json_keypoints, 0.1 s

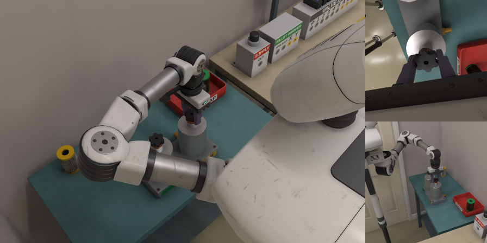R 590 -119 200, 0 0 -100, 100 -7 0, 40. Base. Camera 63 401 1091, 46 -42 -78, -71 -70 -4
{"arm": {"points": [589.1, -118.7, 319.5, 559.6, -116.7, 199.4, 619.8, -120.7, 199.7]}, "base": [0.0, 0.0, 0.000]}

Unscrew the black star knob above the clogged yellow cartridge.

{"arm": {"points": [591.3, -119.9, 319.5, 581.0, -124.4, 199.5, 600.4, -115.3, 199.5]}}
